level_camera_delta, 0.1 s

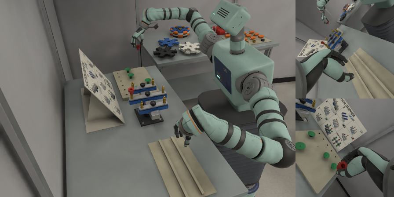R -78 570 1363, 0 100 0, -86 0 -51, 21, tips 13 22 106, 18 56 106, 4 56 106. L 110 611 586, 0 100 0, 31 0 -95, 36, tips 13 -15 104, 18 -64 105, 3 -63 105. Base. Camera 750, -2 58 81, 100 3 0

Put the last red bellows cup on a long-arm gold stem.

R512480462500501500485t501511497i499494498m500495498 L500500500500500500501t500500500 B500500500
